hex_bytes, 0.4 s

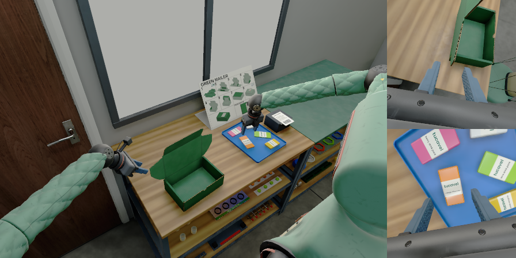R 309 924 1025, -4 99 10, 93 0 37, 68. L -218 800 659, 52 76 38, 61 -2 -79, 40. Base. Camera 1022, 0 66 75, 100 0 0

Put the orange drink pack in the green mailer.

7BF7FC9C980080080061C8018097FA800800800A1E800800800
